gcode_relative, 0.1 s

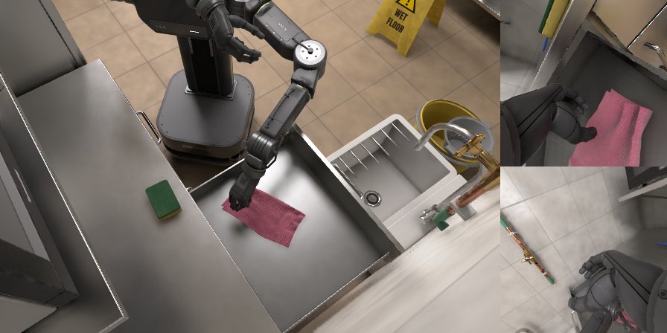R 450 321 499, 0 91 -42, 100 0 0, 44, tips 12 11 105, 20 68 106, 5 67 106, -8 34 56, -18 33 50. L 650 323 61, 17 19 -97, -80 60 -2, 31, tips 13 -18 104, 20 -61 105, 5 -61 105, -8 -34 55, -18 -33 50. Camera 1042 416 1141, -42 -8 -90, -18 98 0

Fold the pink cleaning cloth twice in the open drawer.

T2 G91 G1 X-4.8 Y-6.2 Z-1.7 A1.3 B-0.5 C0.7 S31.1
